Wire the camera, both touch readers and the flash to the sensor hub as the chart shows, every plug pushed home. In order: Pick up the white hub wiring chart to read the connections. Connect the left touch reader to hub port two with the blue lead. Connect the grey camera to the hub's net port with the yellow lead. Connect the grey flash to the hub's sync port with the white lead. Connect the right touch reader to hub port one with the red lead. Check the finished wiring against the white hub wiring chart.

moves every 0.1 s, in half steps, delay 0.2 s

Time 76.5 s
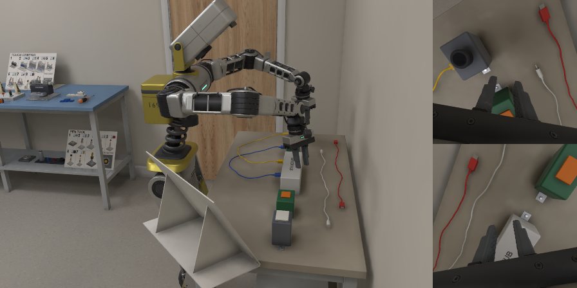C521 R577668606514598488410508457028e519593565 L602668728510599506564499423028e539596765

R526500394505536503500 L536498461498468500500
R526500394504536501500 L536498461498468500500
R524502394504536501500e489508486 L536502461498468502500
R524502394504536501500e494508493 L536504461498468502500
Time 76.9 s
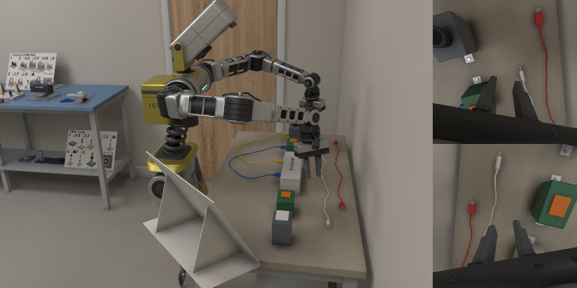C521 R582668583509599489402507483028e514595559 L610668720507600507580498440028e547596754

R525512400504536501500 L535512462498468502500
R523530409504536501500 L532530466500466500500
R516552435504532501500 L523552474500466500500
R510572469502524500500 L512574487498468500500
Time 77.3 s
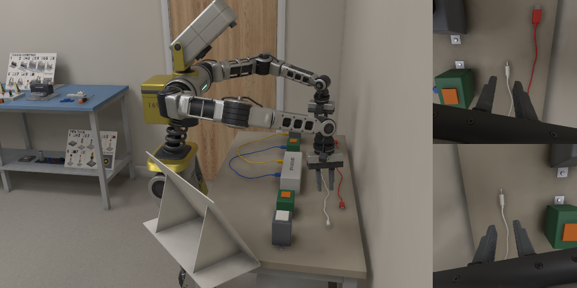C521 R587671562505599491401506510028e515600560 L617671712503600507592500462028e553600740

R505564495502514500500 L502566498498478500500
R500532502 L500534500500490500500
L500506500
hold
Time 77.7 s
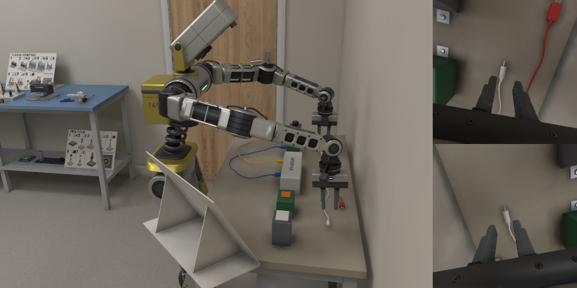C521 R588683558503600493403505522028e517607563 L619683710501600507597500478028e555607734

hold
hold
R501530504498496500500 L498528500500496500500
R502556508498494500500 L496556501500494500500
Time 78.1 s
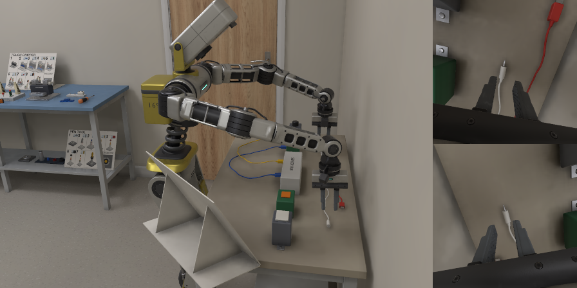C521 R588683558504600492403505522028e517607563 L619683710502600507597500478028e555607734

R502562508500494500500 L498564500
R502548502 L500550500500498500500
R500536498 L500534500
R500526500 L500524498
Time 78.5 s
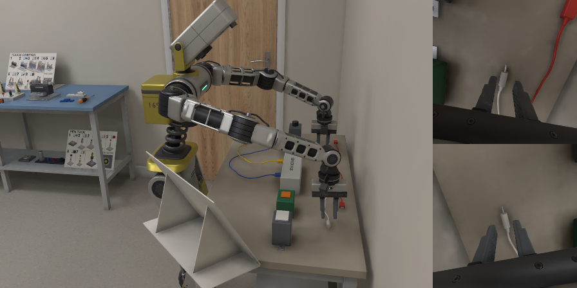C521 R589694559504600492402505519028e519614567 L618695711501600507598500481028e555614731

R500516500 L500516500
R500510500 L500512500
R500504500
hold
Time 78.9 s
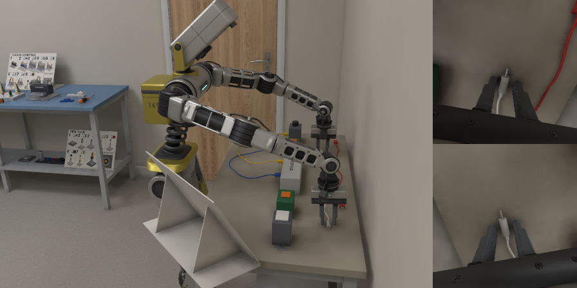C521 R588698559504600492402505519028e519617569 L618698710501600507598500481028e554617729

hold
R500504502500500500472 L500504500500500500473
hold
hold
hold
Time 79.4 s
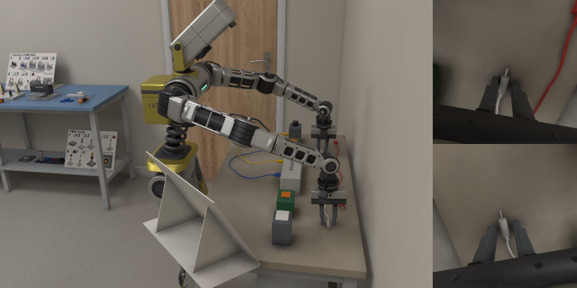C521 R588698559504600492402506519010e519617569 L618698710501600507598500481011e554617729

hold
hold
R494458499500496500500 L493458495500506500500
R484414501500490500500 L485414489500512500500
R475390499500486500500 L481386488500514500500
